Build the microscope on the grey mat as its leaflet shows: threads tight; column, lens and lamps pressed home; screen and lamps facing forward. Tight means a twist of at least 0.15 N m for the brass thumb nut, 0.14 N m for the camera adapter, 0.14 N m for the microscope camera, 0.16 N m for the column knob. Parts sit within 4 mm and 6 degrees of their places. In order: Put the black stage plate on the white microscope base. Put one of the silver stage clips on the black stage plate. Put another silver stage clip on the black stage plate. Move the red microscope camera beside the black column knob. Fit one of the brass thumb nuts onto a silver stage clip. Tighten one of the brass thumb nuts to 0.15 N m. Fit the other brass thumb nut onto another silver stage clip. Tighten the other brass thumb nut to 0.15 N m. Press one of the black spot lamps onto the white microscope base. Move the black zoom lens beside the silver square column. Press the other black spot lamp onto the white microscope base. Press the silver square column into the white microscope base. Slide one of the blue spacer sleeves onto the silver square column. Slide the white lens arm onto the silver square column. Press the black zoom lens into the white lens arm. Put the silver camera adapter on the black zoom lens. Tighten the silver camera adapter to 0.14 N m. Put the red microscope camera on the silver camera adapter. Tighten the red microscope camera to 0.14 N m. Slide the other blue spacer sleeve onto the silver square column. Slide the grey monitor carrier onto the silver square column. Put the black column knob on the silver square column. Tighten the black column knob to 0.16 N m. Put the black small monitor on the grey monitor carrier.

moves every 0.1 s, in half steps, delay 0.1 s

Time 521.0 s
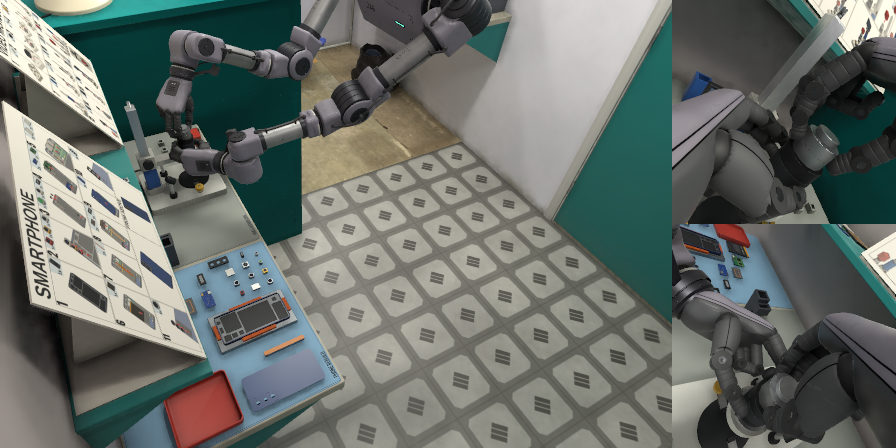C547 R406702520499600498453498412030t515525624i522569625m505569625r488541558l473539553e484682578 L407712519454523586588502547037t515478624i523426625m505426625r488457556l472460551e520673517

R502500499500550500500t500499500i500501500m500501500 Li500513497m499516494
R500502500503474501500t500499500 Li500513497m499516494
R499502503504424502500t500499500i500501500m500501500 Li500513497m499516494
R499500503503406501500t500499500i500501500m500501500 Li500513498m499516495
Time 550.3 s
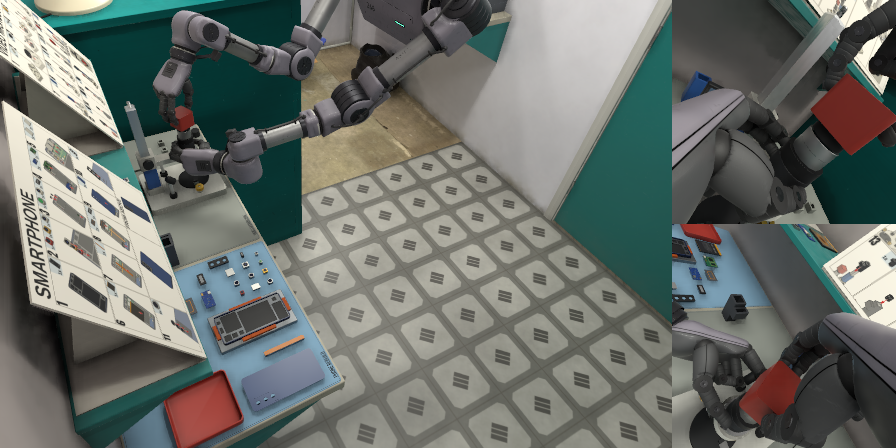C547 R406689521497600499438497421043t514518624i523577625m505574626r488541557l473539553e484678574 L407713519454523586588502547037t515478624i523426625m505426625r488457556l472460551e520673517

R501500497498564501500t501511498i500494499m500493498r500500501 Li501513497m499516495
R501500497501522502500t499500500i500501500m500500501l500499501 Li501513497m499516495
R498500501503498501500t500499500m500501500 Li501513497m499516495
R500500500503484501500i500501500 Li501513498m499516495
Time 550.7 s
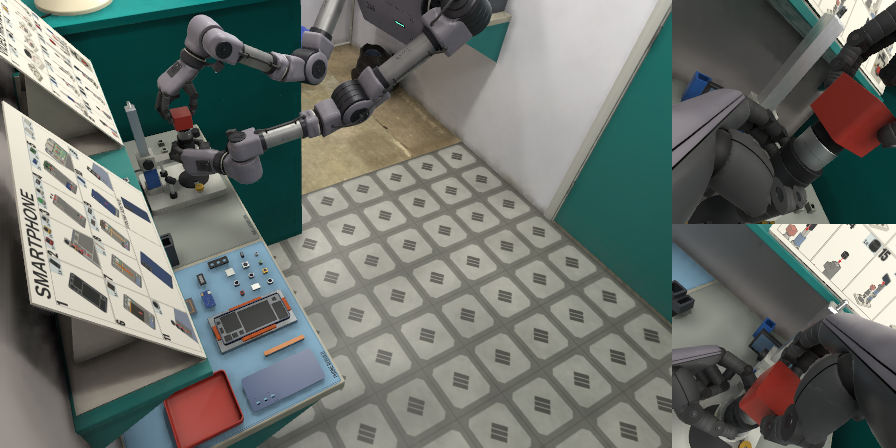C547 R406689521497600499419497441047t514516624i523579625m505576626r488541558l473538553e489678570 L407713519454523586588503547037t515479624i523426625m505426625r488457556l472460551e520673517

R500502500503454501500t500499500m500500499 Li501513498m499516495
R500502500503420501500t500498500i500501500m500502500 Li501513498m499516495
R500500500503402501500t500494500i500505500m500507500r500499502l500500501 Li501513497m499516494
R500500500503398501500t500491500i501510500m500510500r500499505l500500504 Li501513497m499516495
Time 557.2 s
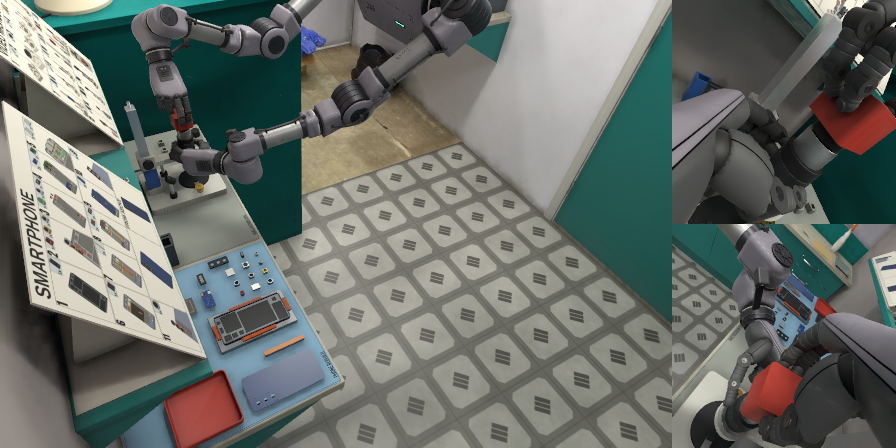C547 R406689521497600500530501405044t515517624i523575625m505576625r489540565l473538558e466669579 L407713519454523586588502547037t515478624i523426625m505426625r488457556l472460551e520673517

R500500500496608500500t502531492i499483496m500482495r500500497 Li501513497m499517494
R500500500496606500500t503530492r500500497l500500498 Li501513497m499517494
R500500500497606499500r500500497l500500498 Li501513497m499516494
R500502500498602501500r500500497l500500498 Li501513497m499516494
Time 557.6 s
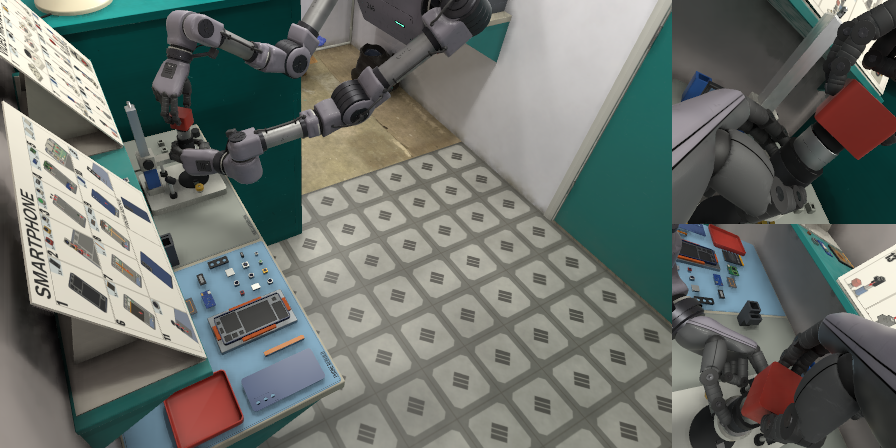C547 R406689521497600499451498413042t514518624i523575625m505576625r489540561l473538556e483678574 L407713519454523586588503547037t515478624i523426625m505426625r488457556l472460551e520673517

R500500500501576502500t502516497i499491499m500491498r500500499l500500499 Li501513498m499516495
R502500499501532502500t499500500i500499500m500499500r500500502l500500501 Li501513498m499516495
R500500500501502502500t500499500i500501500m500501500 Li501513498m499516495
R500500500501490502500 Li501513497m499516495
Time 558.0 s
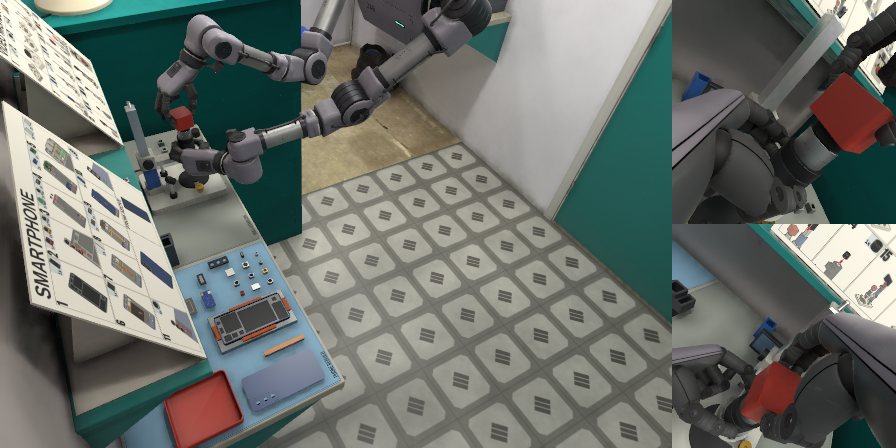C547 R406689520497600499419497442045t515517624i523576626m505577626r489540560l473538555e490678570 L407713519454523586588503547037t515478624i523426625m505426625r488457556l472460551e520673517

R500502500503464501500t500499500 Li501513497m499516495
R500502500504428500500i500501500m500501500 Li501513497m499516495
R501500502504406500500t499495500i500504500m500505500 Lt503471491i501513497m499517494
R501500502502398499500t500491500i501508500m500508500r500500502l500500502 Li501513497m499516494
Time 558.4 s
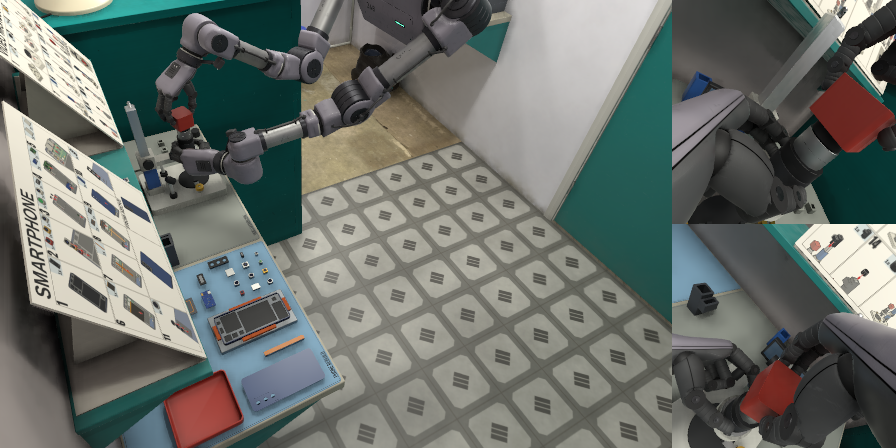C547 R406689521496600500445498416048t515515624i523578625m505578626r489540561l473538556e481678575 L407713519454523586588503547037t515478624i523426625m505426625r488457556l472460551e520673517

R500500500502396499500t500489500i501512500m500510500r500500503l500500503 Li501513497m499516494
R500500500503396498500t501490500i501515499m500510499r500500504l500500503 Li501513497m499516494
R500500500503398498500t500493500i501512499l500500502 Li501513498m499516495
R500498500502396499500t500496500i500503500 Li501513498m499516495
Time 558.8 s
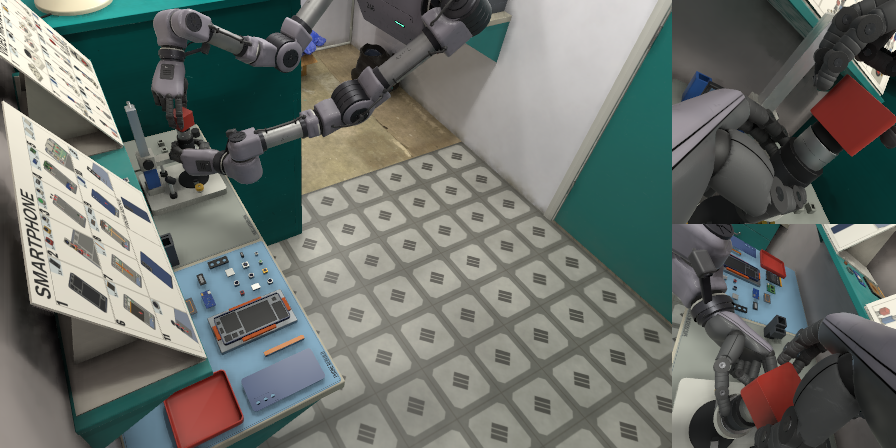C547 R406690521496600500519501402073t515504624i525593625m505590625r489540565l473538558e465667579 L407713519454523586588502547037t515478624i523426625m505426625r488457556l472460551e520673517

R500496500502410499500t500506500i499493500m500495500l500500501 Li501513498m499516495
R500498500502434499500t500505500i499493500m500495500 Li501513497m499516495
R500500500502452499500t500505500i499494500m500495500 Li501513497m499516495
R500500500502458499500t500504500i499494500m500495500 Li501513497m499516495
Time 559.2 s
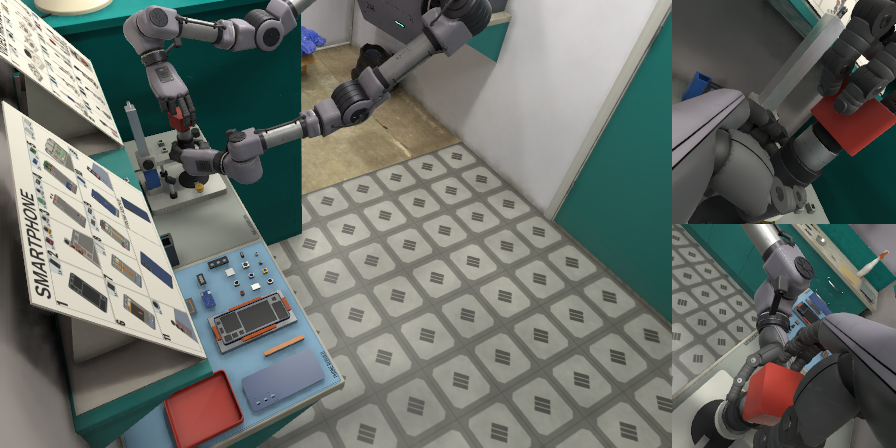C547 R406690521497600500571502430067t515506624i524590625m505587625r489540566l473538560e456650574 L407713519454523586588502547037t515478624i523426625m505426625r488457556l472460551e520673517

R500498500500460500500t500504500i499494500m500495500 Li501513497m499516495
R500498500500472500500t500504500i499494500m500495500 Li501513497m499516495
Rt500504500i499494500m500495500 Li501513497m499516494
Rt500504500i499494500m500495500 Li501513498m499516495
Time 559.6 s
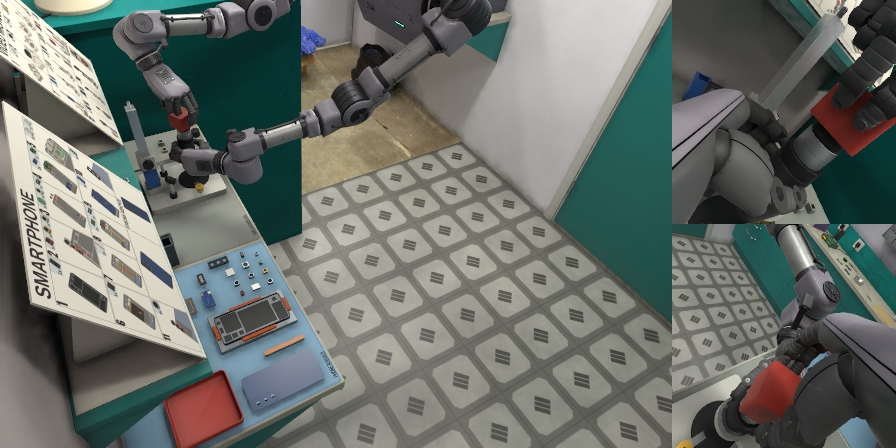C547 R406689521497600499586502449057t515510624i524583625m505582625r489540566l473538560e453636570 L407713519454523586588502547037t515478624i523426625m505426625r488457556l472460551e520673517

Rt500504500i500495500m500495500 Li501513498m499516495
Rt500504500i500495500m500495500 Li501513498m499516495
Rt500504500i500495500m500495500 Li501513497m499516495
Rt500504500i500499500m500499500 Li501513497m499516495
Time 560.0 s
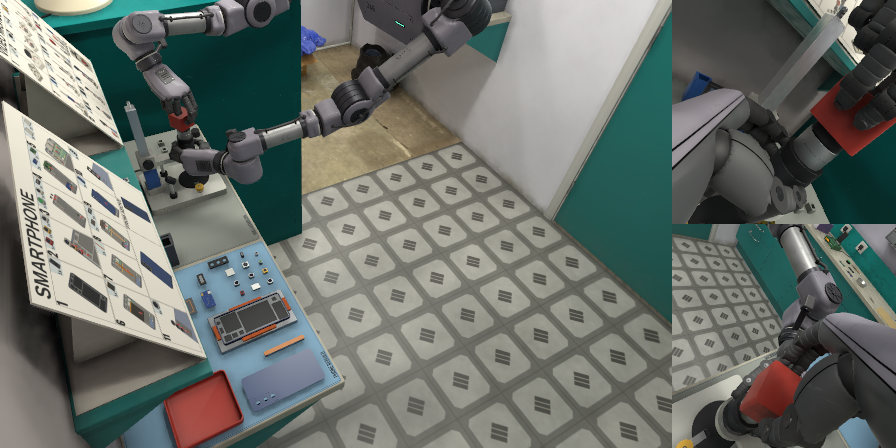C547 R406689521497600499586502449046t515515624i523576625m505576625r489540566l473538560e453636570 L407713519454523586588502547037t515478624i523426625m505426625r488457556l472460551e520673517

R500500500500502500500i500499500m500499500 Li501513497m499516495
R500500500500516500500t501515498i499493499m500493498r500501498l500500498 Li501513497m499516495
R500500500500534500500t502526494i499487498m500487496r500500497 Li501513497m499516495
R501500502498546501500t503531492i499484497m500484495l500500497 Li501513497m499516494
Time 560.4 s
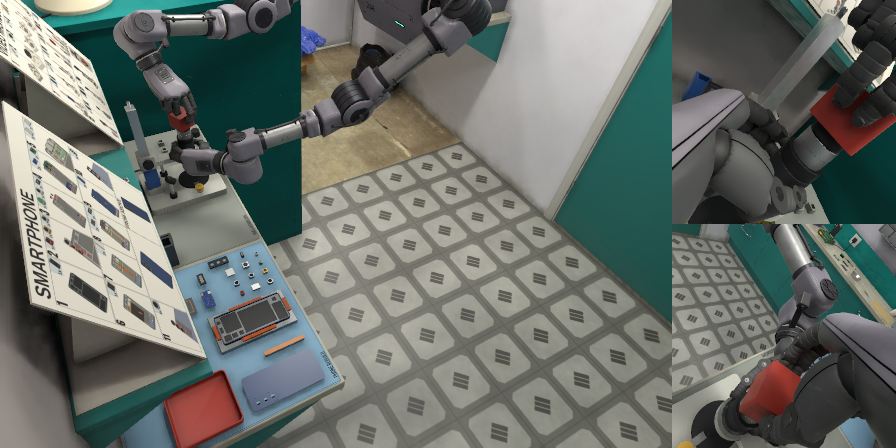C547 R406689521497600500579502438043t515517624i523575625m505575625r489540564l473538558e455646572 L407713519454523586588502547037t515478624i523426625m505426625r488457556l472460551e520673517

R501500502497548499500t503532491i499483497m500483495r500500497 Li501513497m499516494
R500500500497558499500r500500497l500500498 Li501513498m499516495
R500500500497580499500t504531491l500500498 Li501513498m499516495
R500502500497598499500i499483496r500500497l500500498 Li501513498m499516495
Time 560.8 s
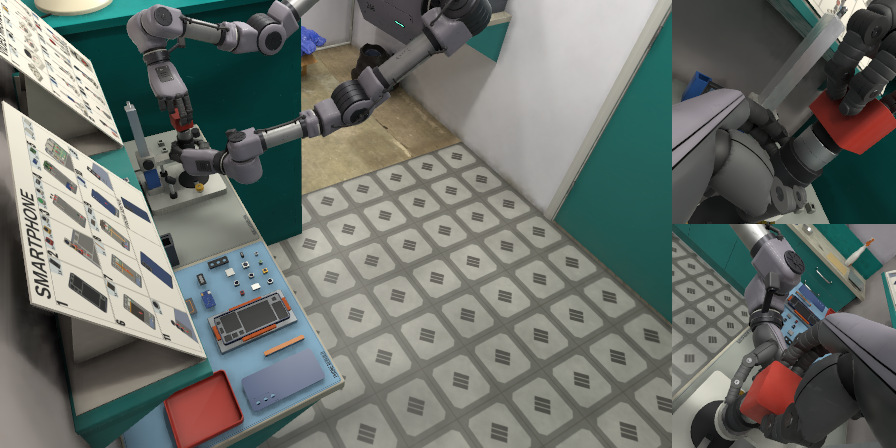C547 R406689521497600499542501409042t514518624i523575625m505575625r489540561l473538556e462664578 L407713519454523586588502547037t515478624i523426625m505426625r488457556l472460551e520673517

R500502500497604499500 Li501513497m499516495
R500500500497606499500m500482494r500501497l500501498 Li501513497m499516495
R502500499496608500500 Li501513497m499516495
R500500500498606501500 Li501513497m499516495
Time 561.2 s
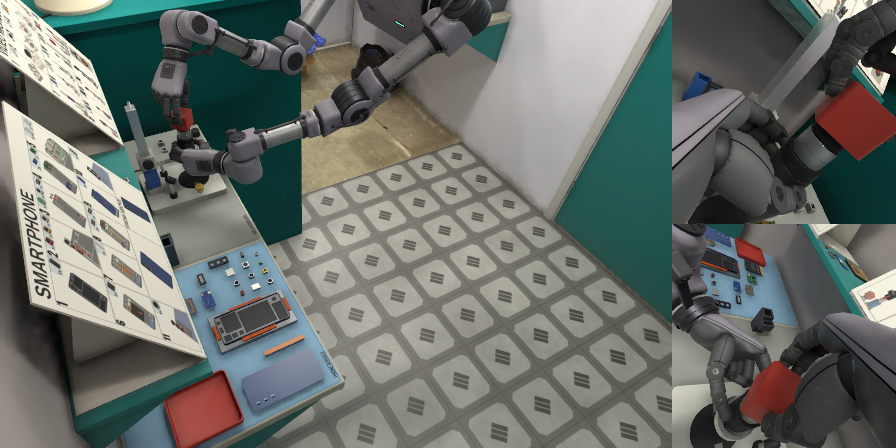C547 R406689520497600499464498407042t514518624i523575625m505575625r488541557l473538553e478677577 L407713519454523586588502547037t515478624i523426625m505426625r488457556l472460551e520673517

R500502500498606501500t505531491r500501499l500501498 Li501513497m499516494
R500500500498584501500t503519496i499489498m500489497l500500499 Li501513497m499516494
R502500499501540502500t500503500i500498500m500498500r500500501l500500501 Li501513498m499516495
R502500499503508501500t499499500i500501500m500501500r500499501 Li501513498m499516495
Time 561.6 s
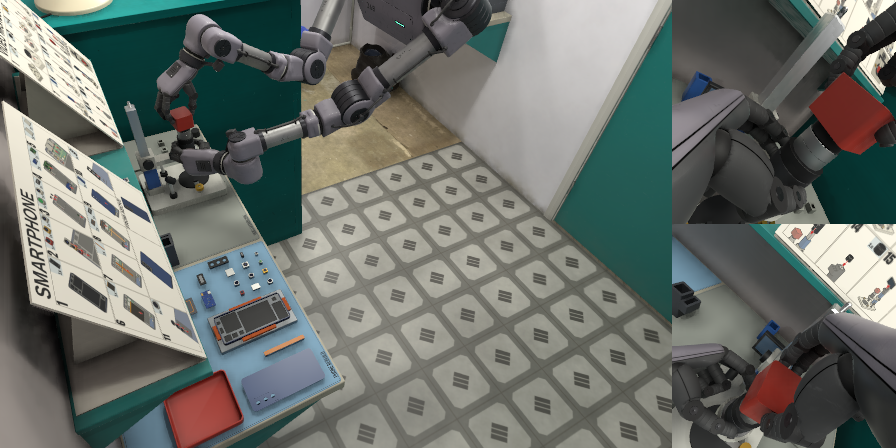C547 R406689521497600498419497442043t515518624i523576626m505576626r488542557l473539552e490678570 L407713519454523586588502547037t515478624i523426625m505426625r488457556l472460551e520673517

R502500499503492501500l500500501 Li501513498m499516495
R500502500503470501500t500499500 Li501513497m499516495
R500502500503434501500i500500499m500500499 Li501513497m499516495
R500500500503410501500t500496500i500503500m500503500 Li501513497m499516495
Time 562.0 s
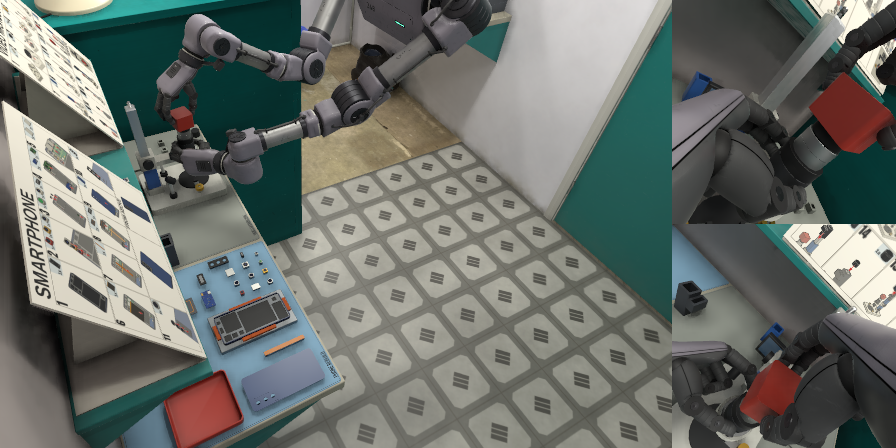C547 R406690520497600500435497424047t514516624i523578625m505577625r488541558l473539553e485678573 L407713519454523586588502547037t515478624i523426625m505426625r488457556l472460551e520673517

R500500500503400501500t500492500i501507500m500508500r500499503l500499502 Li501513497m499516495
R501500502504396500500t500490500i501511500m500510500r500499506l500499504 Li501513497m499516495
R501498502503398498500t501490500i501513499m500511500l500499505 Li501513497m499516494
R500498500502396499500t501491500i501514499m500509500r500500505 Li501513498m499516495
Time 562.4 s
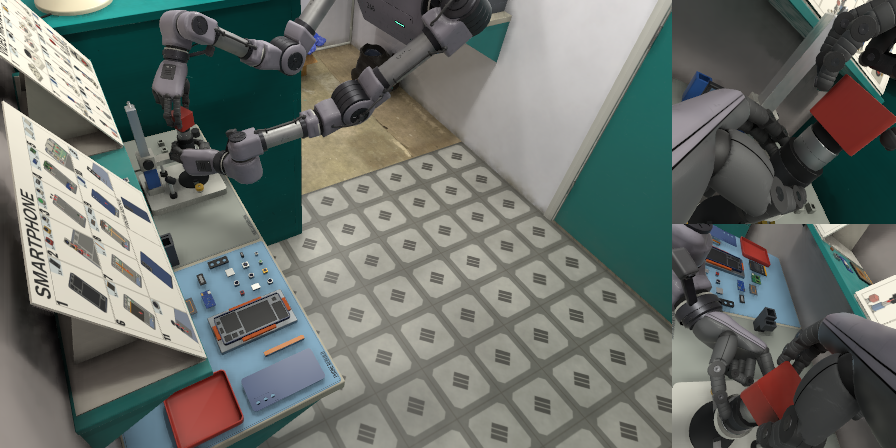C547 R407690521496600500505501400067t514506624i524590625m505587625r489540563l473538557e469672579 L407713519454523586588502547037t515478624i523426625m505426625r488457556l472460551e520673517

R498498501502396499500t501495500i501506500m500505500l500500502 Li501513498m499516495
R498498501502406499500t500505500i499493501m500495500r500500502l500500501 Li501513498m499516495
R498498501502430499500t500505500i499492501m500495500l500500501 Li501513497m499516495
R500498500502450499500m500495500r500500501 Li501513497m499516495
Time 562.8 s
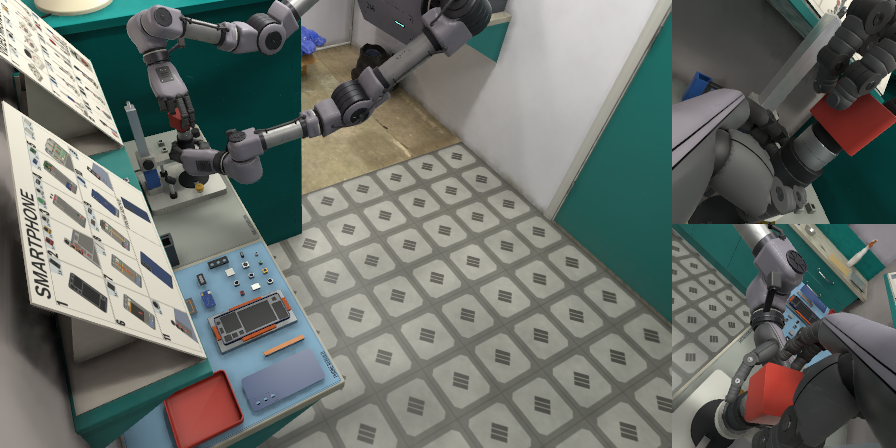C547 R406690521496600499566502425068t515506625i524590626m505588625r489540566l473538559e457654575 L407713519454523586588502547037t515478624i523426625m505426625r488457556l472460551e521673517

R502500499502456499500t500504500i500496500m500495500 Li501513497m499516495
R499498498502458499500t500504500m500495500 Li501513497m499516495
R500498500501470502500t500504500m500495500 Li501513497m499516494
Rt500504500i500496500m500495500 Li501513497m499516494
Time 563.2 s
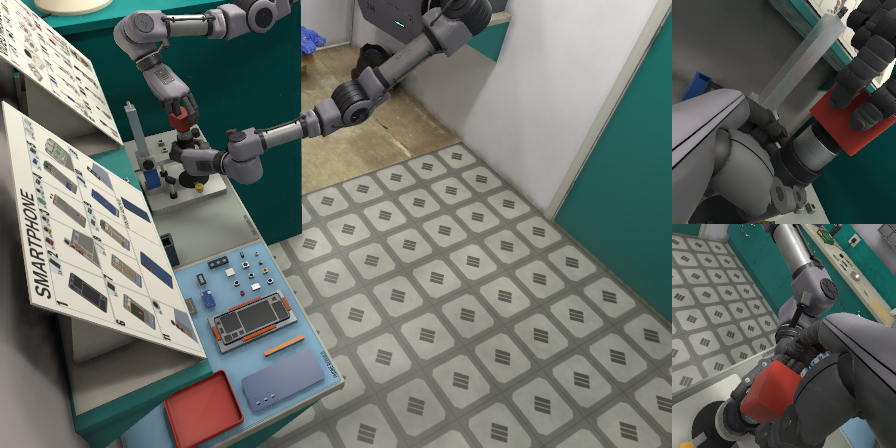C547 R406689520496600499585502448060t515510625i524586626m505583625r489540566l473538559e453638571 L406713519454523586588502547037t515479624i523426625m505426625r488457556l472460551e520673517

Rt500504500i500496500m500495500 Li501512498m499516495
Rt500504500i500496500m500495500 Li501513498m499516495
Rt500504500i500496500m500495500 Li501513498m499516495
Rt500504500i500495500m500495500 Li501513497m499516495
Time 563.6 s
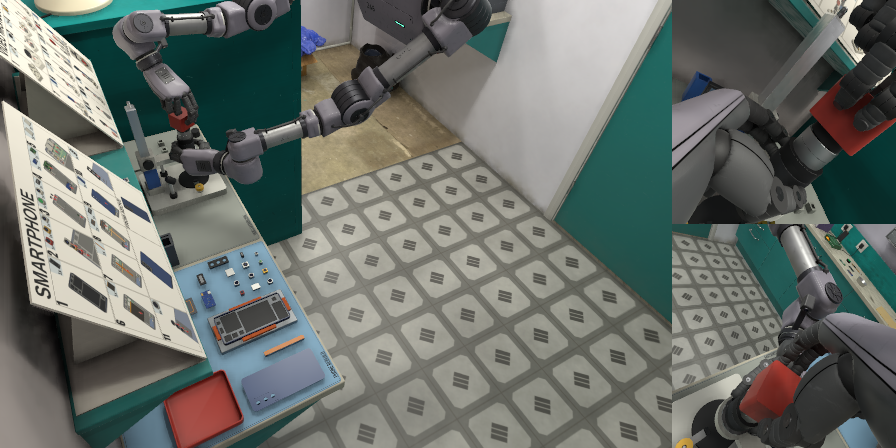C547 R406689521496600499586503449050t515514625i524582626m505577626r489540566l473538559e454638571 L407713519454523586588502547037t515478624i523426625m505426625r488457556l472460551e520673517

Rt500504500i500495500m500499500 Li501513497m499516495
Rt500504500i500495500 Li501513497m499516495
R500502500500512500500t500499500i499494500 Li501513497m499516495
R500502500499530498500t500501500i500499500m500498500 Li501513498m499516495
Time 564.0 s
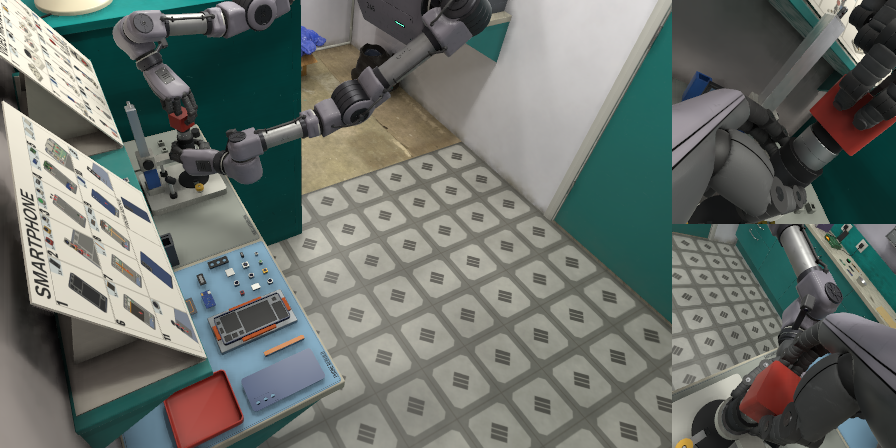C547 R406689520496600499584503445046t515516625i523577626m505577626r489540566l473538559e454641571 L407713519454523586588502547037t515478624i523426625m505426625r488457556l472460551e520673517

R500502500499544498500t501513498i500494499m500492498r500500498l500500499 Li501513498m499516495
R499500503497550499500t502526494i499490498m500487496r500500497l500500497 Li501513497m499516494
R501500502497554499500t503533491i499485497m500484495 Li501513497m499516495
R500500500497574499500t503531491m500484495r500500497 Li501513497m499516495
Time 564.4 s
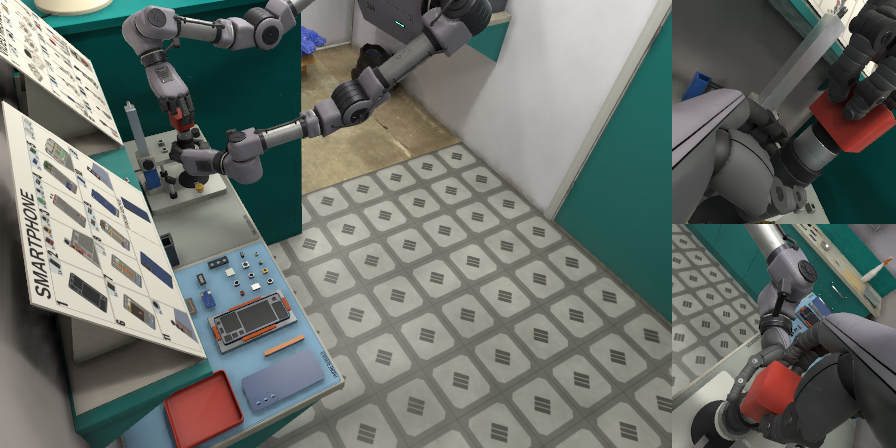C547 R406689521497600499559501419043t514518624i523576626m505576626r489540564l473538557e459658576 L407713519454523586588502547037t515478624i523426625m505426625r488457556l472460551e520673517

R499500498497596499500t504532491i499484496m500482494r500500497l500500498 Li501513497m499516495
R502500499497606499500l500500498 Li501513498m499516495
R500500500497608499500r500500497l500500498 Li501513498m499516495
R500500500496608500500l500500498 Li501513498m499516495
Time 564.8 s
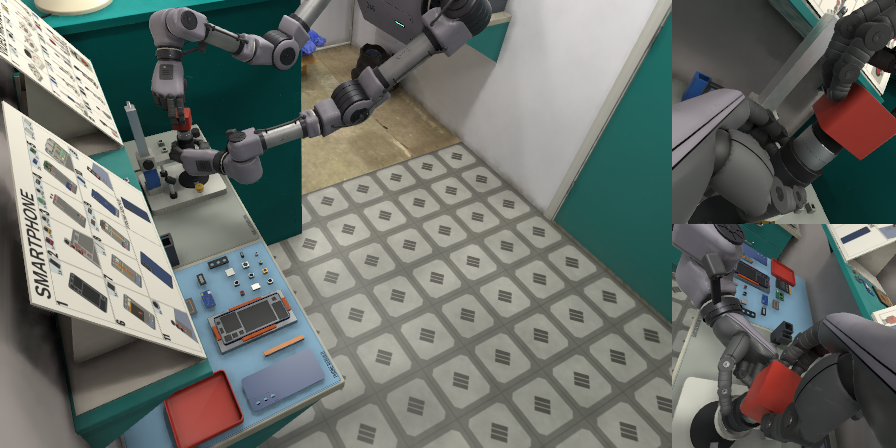C547 R406689521497600500488499401042t514519624i523575625m505576625r489540560l473538555e472674579 L407713519454523586588502547037t515478624i523426625m505426625r488457556l472460551e520673517

R500500500496606500500r500501497l500501498 Li501513497m499516495
R500500500497606499500 Li501513497m499516495
R500500500498590501500t503523495i499488498m500487497l500500499 Li501513497m499516495
R502500499501550502500t500507499i500497499m500496499r500499501l500499500 Li501513497m499516495
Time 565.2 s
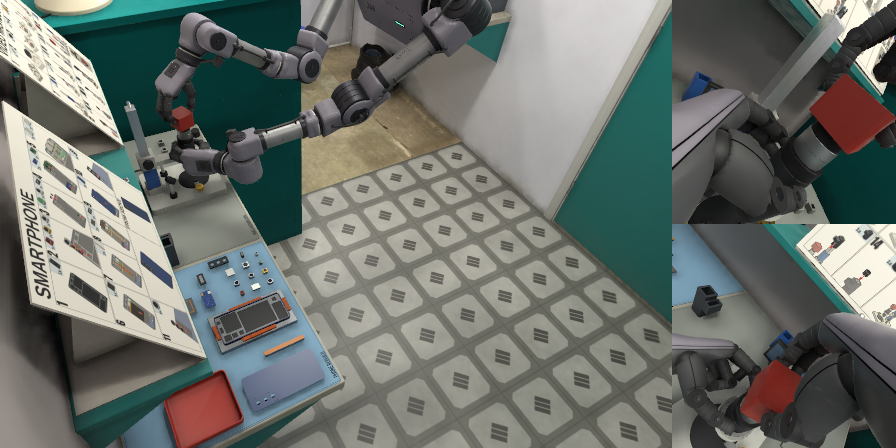C547 R406690521497600498423497437042t515519624i523576625m505576626r488541558l473538553e488678571 L407713519454523586588502547037t515478624i523426625m505426625r488457556l472460551e520673517

Rt500499500i500501500m500501500l500499501 Li501513497m499516495
R500500500503494501500 Li501513497m499516494
R500500500501476502500t500499500 Li501513498m499516495
R500500500503442501500t500499500i500500499m500500499 Li501513498m499516495
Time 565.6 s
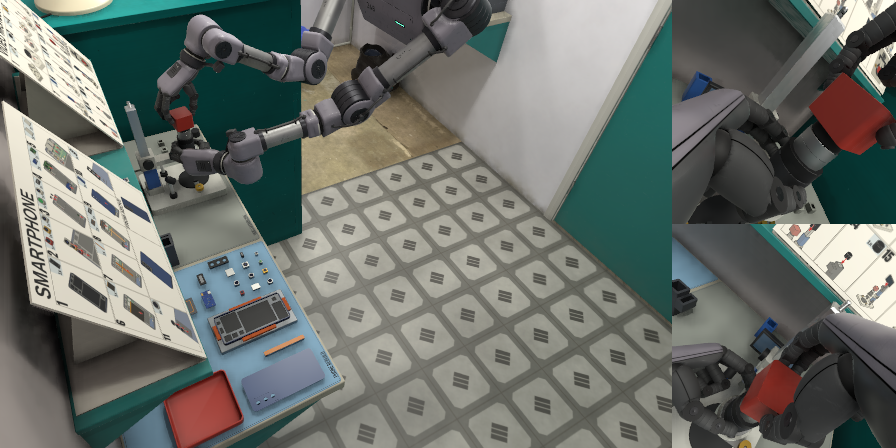C547 R406689521497600499423497436046t515517624i523578625m505578626r489540559l473537554e489678571 L407713519454523586588502547037t515478624i523426625m505426625r488457556l472460551e520673517

R500502500504412500500t500497500i500502500m500503500 Li501513498m499516495
R500500500503398501500t500492500i501507500m500507500r500500503l500500502 Li501513497m499516495
R501500502502398499500t500490500i501511500m500509500r500500505l500500504 Li501513497m499516495
R501500502503396498500t500490500i501514500m500510500r500500505l500500504 Li501513497m499516495
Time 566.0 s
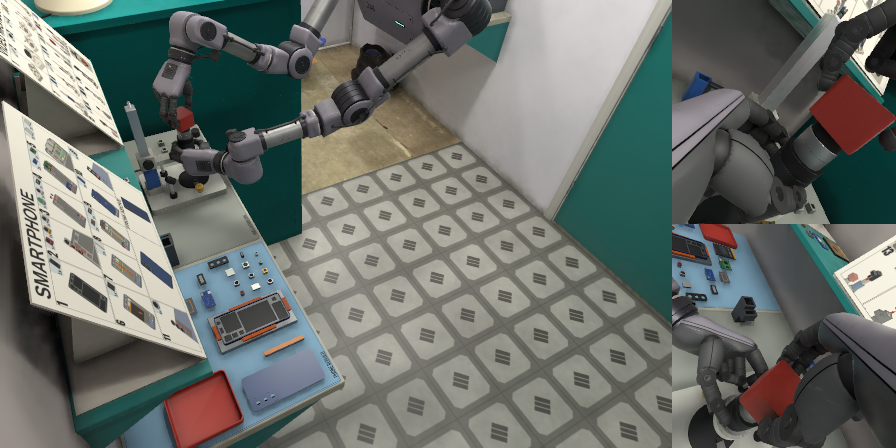C547 R406690521496600500483499401060t515510624i524585625m505584626r489540561l473537556e474675578 L407713519454523586588502547037t515478624i523426625m505426625r488457556l472460551e520673517

R500498500503398498500t500491500i501515499m500509500r500500504l500500503 Li501513497m499516495
R500498500502396499500i501506500l500500502 Li501513497m499516494
R498498501502400499500t500504500i500496500m500497500r500500502 Li501513497m499516494
R498498501502426499500t500505500l500500501 Li501513498m499516495
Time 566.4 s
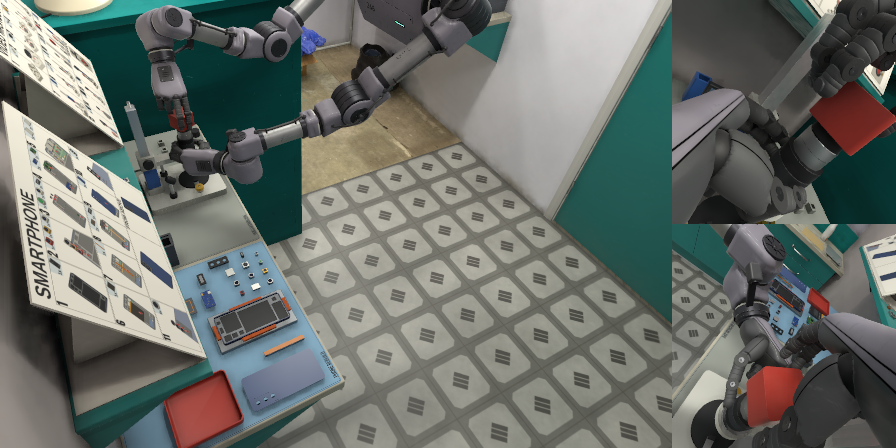C547 R406690521496600500556502417076t515503625i525596625m505592626r489540565l473537559e460659577 L407713519454523586588502547037t515478624i523426625m505426625r488457556l472460551e520673517

R500498500502448499500i499494501 Li501513498m499516495
R502500499502456499500t500504500i499494500m500495500 Li501513498m498516495
R499498498500458500500t500504500m500495500 Li501513497m499516495
R500498500500466500500m500495500 Li501513497m499516495
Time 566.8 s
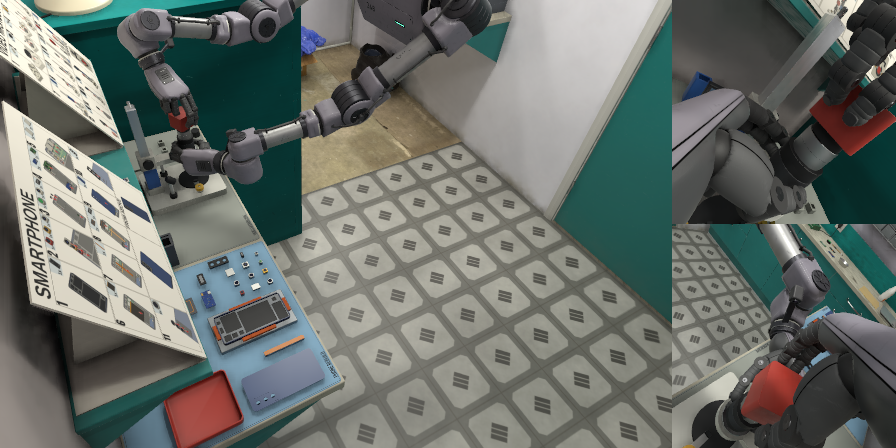C547 R406690521497600499582502442062t515509625i524587625m505585626r489540566l473537559e454643572 L407713519454523586588502547037t515478624i523426625m505426625r488457556l472460551e520673517

Rt500504500i500495500m500495500 Li501513497m499516495
R501500502t500504500i499495500m500495500 Li501513497m499516495
Ri499495500m500494500 Li501513497m499516494
Rt500504500i500495500m500494500 Li501513497m499516495
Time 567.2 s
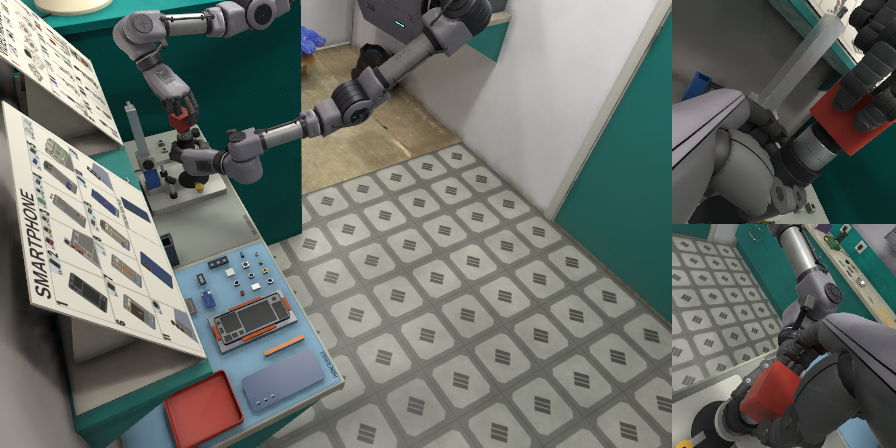C547 R406689521497600499586502448052t515513625i524582625m505578626r489540566l473537559e453638571 L407713519454523586588502547037t515478624i523426625m505426625r488457556l472460551e520673517

Rt500504500i500495500m500494500 Li501513498m499516495
Rt500504500i500495500m500499500 Li501513498m499516495
Rt500499500i500495500 Li501513498m499516495
R500502500500508500500i500495500m500500499 Li501513497m499516495
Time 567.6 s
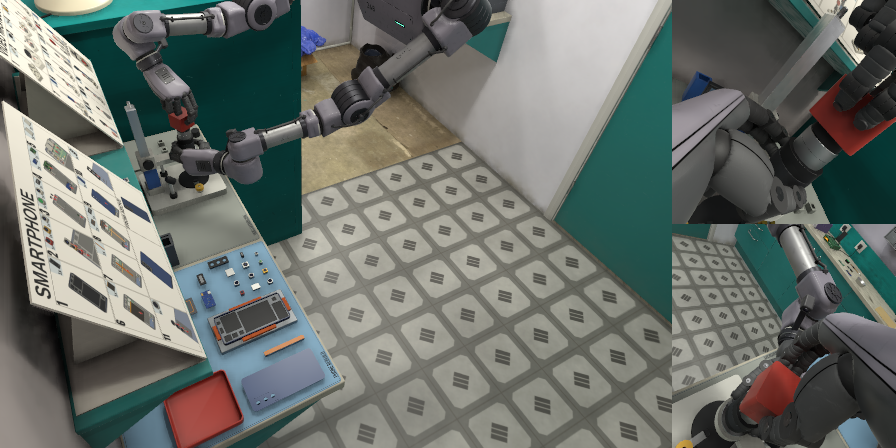C547 R407689521497600499586502448046t515515625i523577625m505576626r489540566l473537559e453638571 L407713519454523586588502547037t515478624i523426625m505426625r488457556l472460551e520673517

R499502498500526500500t500509499i500497500m500493498r500501499 Li501513497m499516495
R498500501500542500500t501522496i499491499m500488497r500500497l500500498 Li501513497m499516495
R499500503498548501500t503532492i499486497m500483495 Lt502471491i501513497m499516495
R500500500497552499500i499485497r500500497l500500497 Li501513497m499516495
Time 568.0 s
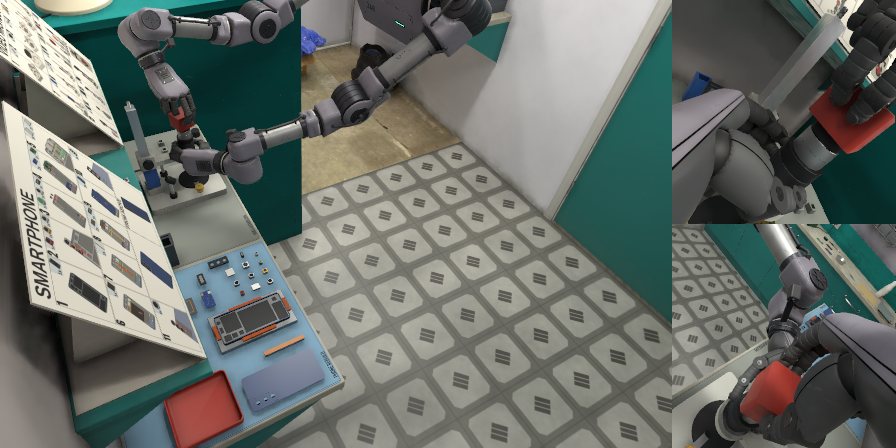C547 R406690521496600500569502428043t514518624i523576625m505575625r489540564l473537558e457653575 L407713519454523586588502547037t515478624i523426625m505426625r488457556l472460551e520673517

R500500500497570499500t503531491i499483496m500481494r500500497 Li501513497m499516494
R500500500497592499500r500500497l500500498 Lt503471491i501513498m499516495
R502500499497604499500r500500497l500500498 Li501513498m499516495
R500500500496608500500t504531491r500501497l500500498 Li501513498m499516495
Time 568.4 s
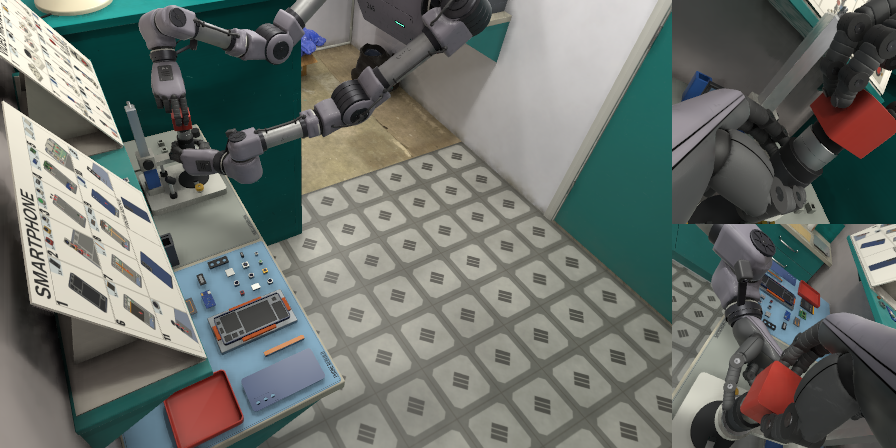C547 R407690520497600500511500401042t514518624i523575625m505575625r489540560l473537555e468671579 L407713519454523586588502547037t515478624i523426625m505426625r488457556l472460551e520673517

R500500500496606500500 Li501513497m499516495
R500500500497606499500r500501498l500501498 Li501513497m499516495
R500500500497604499500 Li501513497m499516495
R500500500498596501500t503525494i499487497m500484495r500501499 Li501513497m499516495
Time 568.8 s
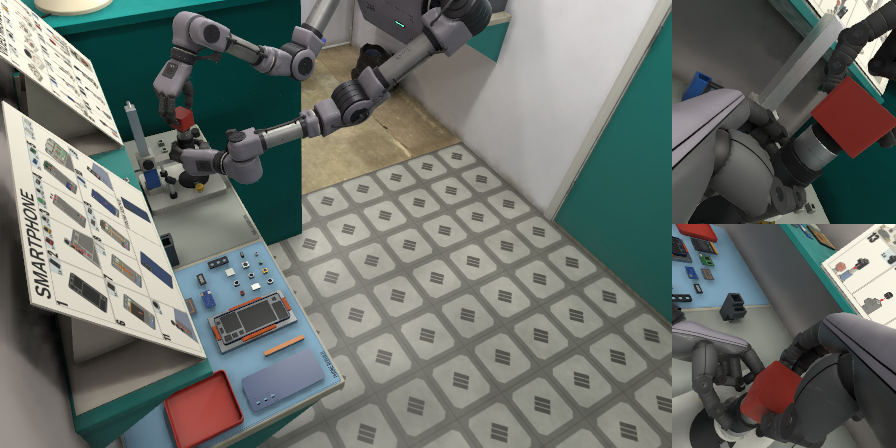C547 R406690520498600498436497423042t515518624i523575625m505575626r488541558l473538553e485679573 L407713519454523586588502547037t515478624i523426625m505426625r488457556l472460551e520673517

R502500499501558502500t501510499i500495500m500494499r500500501l500499500 Li501513497m499516495
R502500499t499500500i500499500m500500501l500499501 Li501513497m499516494
R500500500503496501500t500499500i500501500m500501500 Li501513497m499516494
R500500500503482501500t500499500 Li501513498m499516495
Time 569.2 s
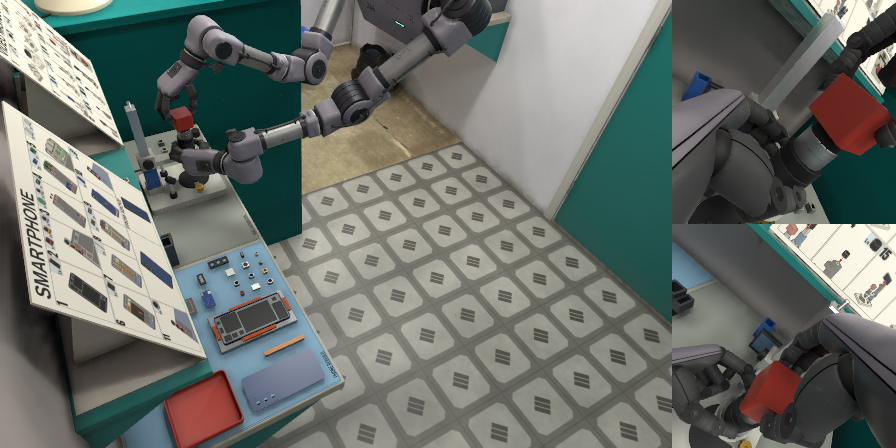C547 R406689520497600499419497441046t515517624i523577626m505577626r488541558l473537554e489678570 L407713519454523586588502547037t515478624i523426625m505426625r488457556l472460551e520673517

R500502500503450501500t500499500m500500499 Li501513498m498516495
R500502500503416501500t499498500i500502500m500502500 Li501513498m498516495
R501500502503402501500t500493500i501505500m500506500r500499502l500500502 Li501513497m499516495
R501498502502396499500t500490500i501510500m500509500r500499504l500500504 Li501513497m499516495
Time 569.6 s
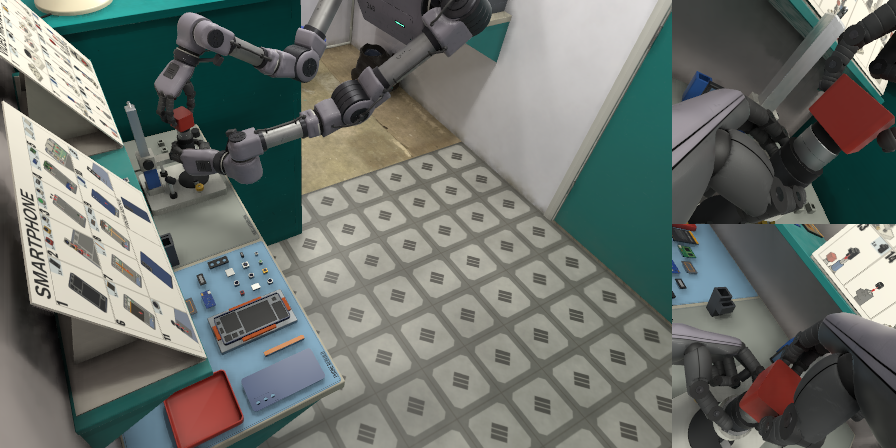C547 R406690521496600500461498408051t514514624i524581626m505579626r488541559l473537554e479677576 L407713519454523586588502547037t515478624i523426625m505426625r488457556l472460551e520673517

R500498500503398498500t500490499i501513499m500510499r500499506l500500504 Li501513497m498516495
R500498500503396498500t500491500i501515499m500510500r500500505l500500503 Li501513497m499516495
R500500500502398499500t500494500i501509500m500507500l500500502 Li501513497m499516494
R498498501502402499500t500503500i500497500m500498500r500500502 Li501513497m499516494
